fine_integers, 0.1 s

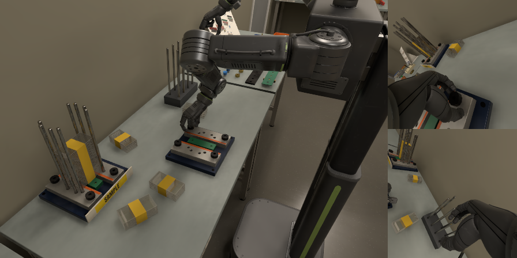R 507 -168 334, 0 0 -100, 92 40 0, 38, tips 13 14 104, 20 65 106, 5 65 105, -8 34 55, -18 32 50. L 466 117 53, -1 0 -100, -56 -83 0, 38, tips 12 -14 104, 20 -65 105, 6 -65 105, -8 -34 55, -18 -33 50. Base. Camera 103 882 691, 33 -72 -61, -91 -42 1
50729,-16838,33407,-17215,-26260,-47,3815,1271,1413,10444,1974,6480,10584,493,6496,10544,-818,3392,5514,-1791,3246,5018,46611,11732,5334,-30032,9117,101,3783,1225,-1429,10443,2020,-6486,10499,554,-6457,10495,-841,-3355,5541,-1761,-3279,4973,0,0,0

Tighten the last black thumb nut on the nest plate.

50698,-16749,33416,-17216,-26275,-24,3808,1260,1433,10443,1927,6549,10581,491,6501,10540,-821,3393,5516,-1774,3248,5030,46832,11679,5451,-30727,6108,12,3785,1231,-1451,10442,2018,-6470,10497,553,-6461,10491,-844,-3366,5534,-1740,-3271,4968,8,13,-4
